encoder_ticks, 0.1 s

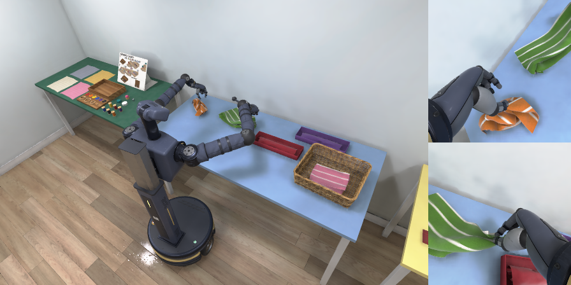R joints 105 53 -103 86 67 -59 65, 682 -329 148, 15 13 -98, 93 -36 9, 0, tips 14 38 125, 16 52 126, 7 44 67, -10 42 59, -22 41 54. L joints 87 10 -53 30 73 -71 -20, 764 124 152, -5 -8 -100, -82 57 -1, 18, tips 15 -24 124, 15 -70 125, 6 -43 74, -10 -40 66, -22 -40 59. Torso joints 577. Base. Camera -720 -922 1336, 60 41 -69, 47 -88 -10
3239,2653,876,3026,2810,1381,2793,0,14,38,125,16,52,126,7,44,67,-10,42,59,-22,41,54,3043,2165,1450,2386,2880,1235,1825,18,15,-24,124,15,-70,125,6,-43,74,-10,-40,66,-22,-40,59,577,0,0,2048

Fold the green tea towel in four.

3242,2593,860,2975,2832,1402,2784,0,16,47,123,17,46,124,7,44,66,-10,42,59,-21,41,53,3039,2199,1453,2400,2877,1232,1831,19,15,-24,124,15,-71,125,6,-43,75,-10,-40,66,-22,-40,59,577,-7,0,2026
